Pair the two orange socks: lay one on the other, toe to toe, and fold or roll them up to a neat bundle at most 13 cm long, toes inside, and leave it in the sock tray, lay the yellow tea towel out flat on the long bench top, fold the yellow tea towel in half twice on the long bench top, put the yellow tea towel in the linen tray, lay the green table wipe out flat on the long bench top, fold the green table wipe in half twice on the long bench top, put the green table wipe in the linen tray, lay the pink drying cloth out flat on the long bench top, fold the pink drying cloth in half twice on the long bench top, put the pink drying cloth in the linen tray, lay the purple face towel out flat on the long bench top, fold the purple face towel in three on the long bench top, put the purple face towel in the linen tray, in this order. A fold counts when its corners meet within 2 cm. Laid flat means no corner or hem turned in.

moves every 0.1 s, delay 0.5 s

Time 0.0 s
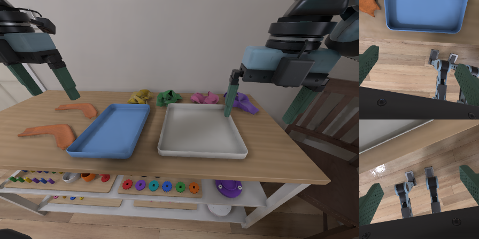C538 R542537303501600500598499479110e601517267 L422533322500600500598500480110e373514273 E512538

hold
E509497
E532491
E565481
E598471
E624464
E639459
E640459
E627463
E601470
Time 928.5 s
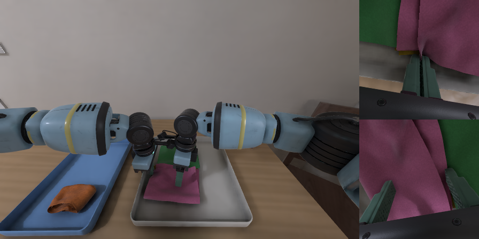C533 R502600317489599487516515598072e578538294 L474603322500600506492506401002e405530287 E500532

L503499506
L503500506
L502500505
L501501504
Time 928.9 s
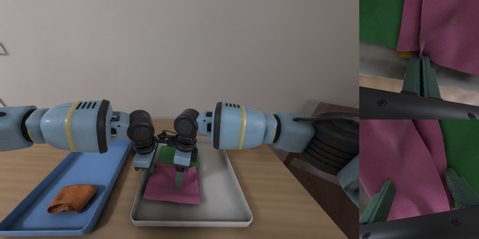C533 R502600317489599487516515598072e578538294 L475600324500600506492506401002e406529288 E500532

hold
hold
L500500501
hold
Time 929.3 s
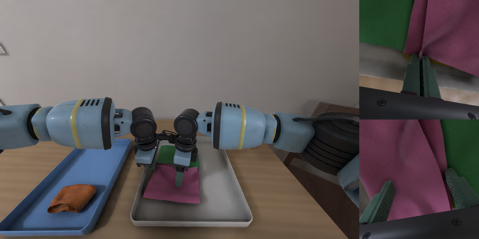C533 R502600317489599487516515598072e578538294 L475600326500600506492506401002e408529288 E500532

hold
L500502499
L500504499
L500505499
L500505500500500500506
L500504501
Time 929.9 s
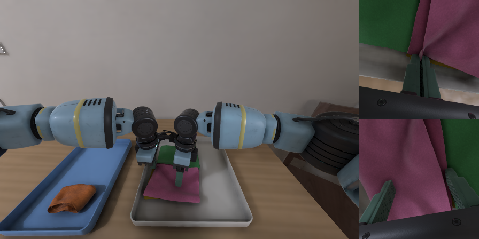C533 R502600317489599487516515598072e578538294 L476600327500600506492506401002e408530289 E500532

L500502503499500500505
L500501503500500500500
L500501503502500500506e501496500
L500501503503500500500
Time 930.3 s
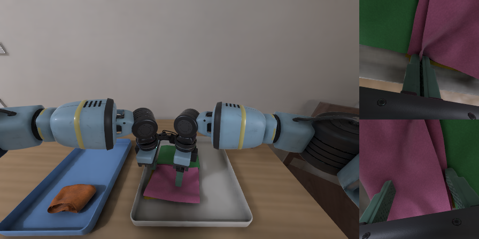C533 R502600317489599487516515598072e578538294 L476601326500600506492506401003e408530289 E500532

L500501503502500500505
L500500504503500500500
L500500504504500500500
L500497503
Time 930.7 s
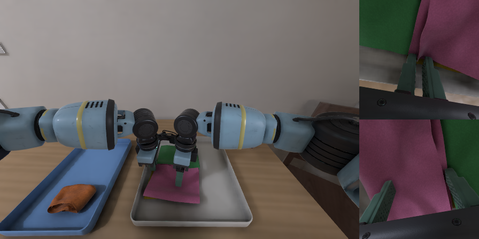C533 R502600317489599487516515598072e578538294 L476602327500600506492506401016e409530289 E500532

L499494501
L499491500
R500501500500500500496 L499489500
R503498500501499500500 L498490499499500499500
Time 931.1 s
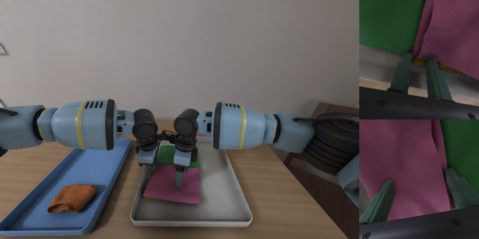C533 R502600317489599487516515598072e578538294 L476602329500599512492512401021e409529289 E500532

R505494499502497500492 L498492498498499499503
R507489499504496499500 L497492496498498499500
R508485499506495499494 L497491495498497498500
R509484499506495499500 L497491495497497498500
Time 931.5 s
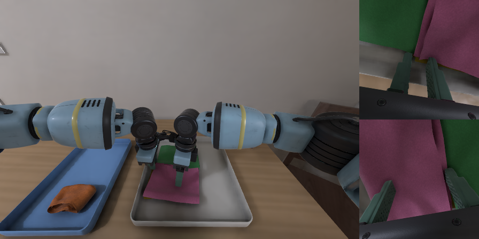C533 R502600317489599487516515598072e578538294 L476599329500599512492512401021e408528288 E500532

R509485498506495499492 L497491495497497499506
R509485498506495499500 L496491495497497499500
R509485498506495499500 L496491495497498498500
R507489499505496499500 L497493496498498498500
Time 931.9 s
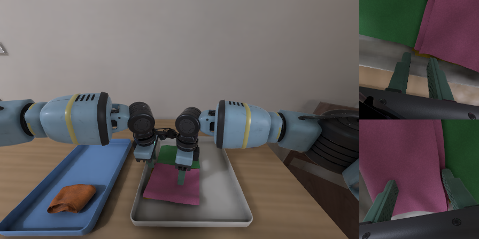C533 R505596317491599493511508599058e581535293 L474595327502600510495510401024e406527287 E500532

R505493500503497499500 L498496497
L499498499499499500500
R501499500
hold
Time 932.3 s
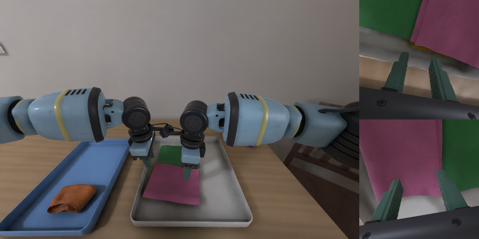C533 R509590316492600501504499600050e585530291 L473591325504600505499505400030e403526286 E500532

hold
R505497502500504500500e503495498 L499499500501500500500
R511494504500508500500 L499497500502500500500
R516491505501512501500 L498495501503500500500e498493497
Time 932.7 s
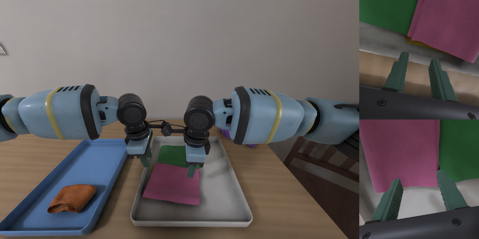C533 R511588316493600504501496600050e587529291 L472589324505600504501504400030e402525285 E500532

R519491505501515501500 L498494501504500500500
R521490506500516501500 L498494501504500500500
R522490507500516501500 L498494501504500500503
R523491508500516500500 L498495501504500500500
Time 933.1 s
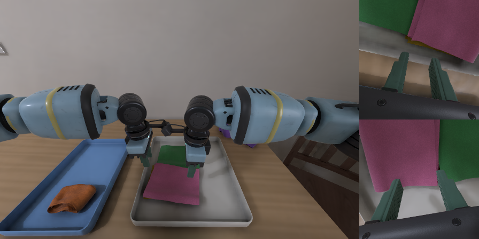C533 R513586317493600504507496600050e588527290 L472589324505600505501505400030e402525285 E500532

R523492508500516500497e514493492 L497495501504500500500
R523492508500516501507 L497495500504500501500
R524493509501516501500 L497495501504500501500
R525495509500516500500 L497495501504500500500
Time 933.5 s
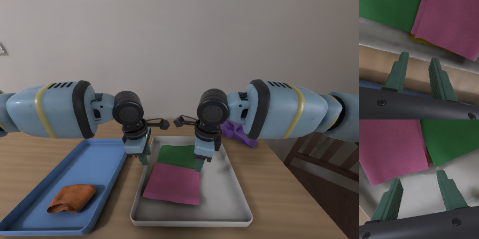C533 R520582319493600506526496596050e596525287 L471586325505599510501510401030e400522283 E500532

R524495509500516500500 L497494501504500500500
R523497509500517501500 L496494501505500500500
R524498509501517501500e513498491 L496495501505500500504
R526500510501516500500 L497495501504500500500
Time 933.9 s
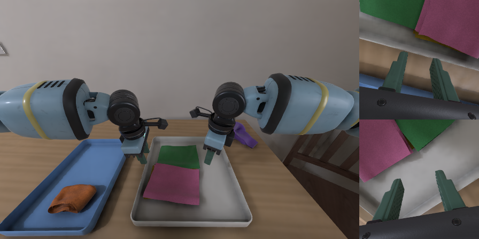C533 R530580322493599508549496587047e603524283 L470585325504599516500516401033e399521282 E500532

R526500512500516500500 L497495500504500500500
R526500513500516501500 L496495501505500500500
R527500512500516501500 L496496502505500500500
R527499512501516500500 L496496501505500500500
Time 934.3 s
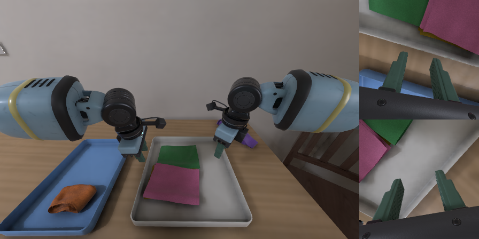C533 R542578327495599511571496570047e609524279 L468582326504597524500524403037e396520280 E500532

R526500513501516500500e507498494 L496496501505500500504
R526500513500516501500 L496496501505500501500
R527501513500516501495 L496495502505500501500
R528502514501516500500 L495496502505500500500
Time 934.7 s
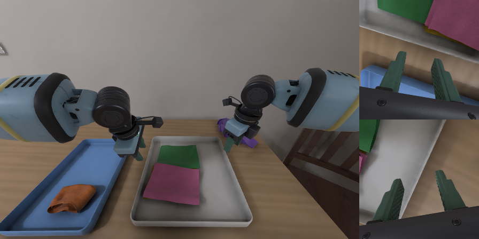C533 R551577331496599512584497553047e613525276 L467580326504595530500530405037e394519278 E500532

R528501515501516500500 L495496502505500500500
R529500516500516501500 L495496502505500500500
R529501516500516501500 L495496502505500500504
R529502517501516501500e501499499 L495496502505500500500
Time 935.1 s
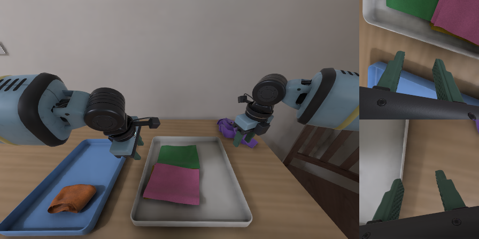C533 R563577337498599513595498531045e617525274 L465578327504593537500537407041e392518277 E500532

R528501517501515500500 L495496501505500500500
R522500513501512500500 L496497501504499500500
R515502508500508500500 L497499501
R508501505500504500500 L498499500501500500500
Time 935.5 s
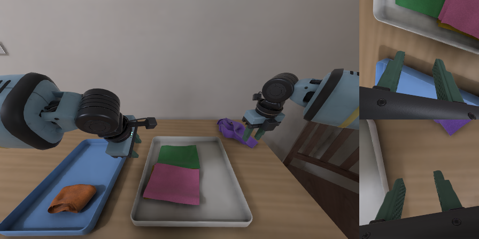C533 R576578344501599513600499505042e618527273 L463576328504589545500545411042e389518274 E500532

hold
R499500500 L500500500
hold
hold
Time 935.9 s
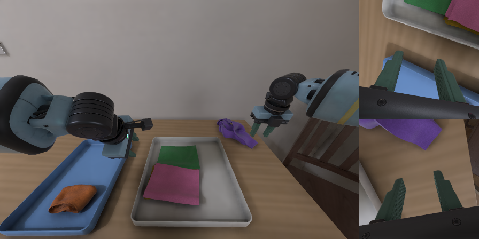C533 R586579350502599514599499486042e618527273 L461576328504587550501550413045e388518273 E500532

hold
R500500500500496499500
R500501500500491499500
R500501500499486499500
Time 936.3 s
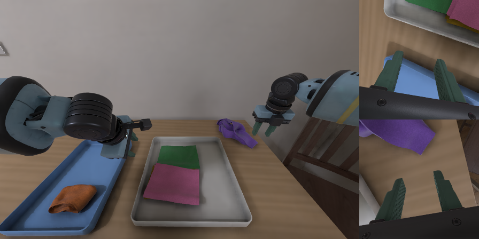C533 R586579351503599514599499485042e618528274 L461576328504586550501550413045e387518273 E500532

R501501500499484499500
R501501501500483498500
R502501501500483498500
R501501501499482498500
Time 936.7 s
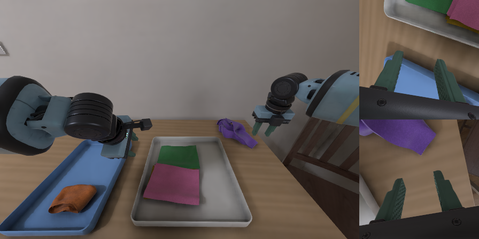C533 R586579351503599514600498492042e618528274 L461576328504586550501550413045e387518273 E500532

R501503502499482498500
R500504502499483498500e497499502
R501504502499483498500 Le501498499
R501503502499483498500
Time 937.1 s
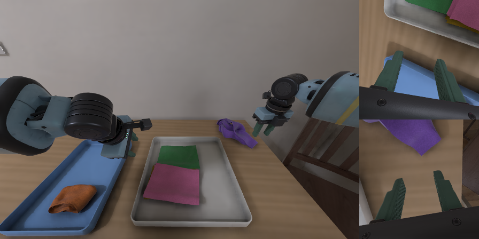C533 R587580351502599513598496517042e618529274 L461576328504586550501550413045e387518273 E500532

R501503502500483498497
R501506502500483498500
R501505502499483498507
R501506502499483498500
